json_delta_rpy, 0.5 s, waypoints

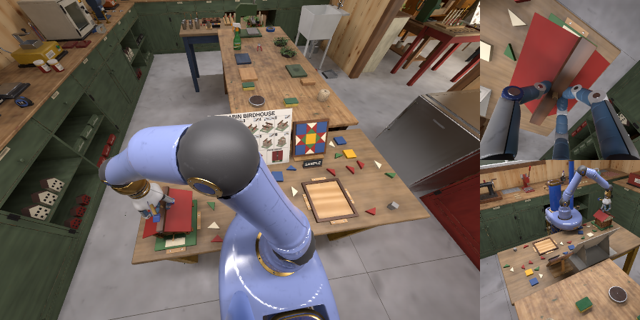R 244 402 189, -1 1 -100, 0 100 1, 13, tips 0 -23 146, 6 8 142, -6 8 142. Base. Head -8 55. Camera 11 141 770, 57 -8 -82, -14 -99 0

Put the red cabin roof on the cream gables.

{"arm": {"position": {"x": 0.2, "y": 0.9, "z": -9.5}, "rotation": {"roll": -0.1, "pitch": -0.1, "yaw": 0.1}, "grip": 0.12, "thumb": {"thumb_x": 0.0, "thumb_y": -2.3, "thumb_z": 0.4}, "index": {"index_x": 2.4, "index_y": 1.2, "index_z": 0.4}, "middle": {"middle_x": -2.4, "middle_y": 1.2, "middle_z": 0.4}}, "base": {"forward": 0.2, "left": 0.0, "turn_left": 0.0}, "head": {"pan": -0.1, "tilt": -0.1}}
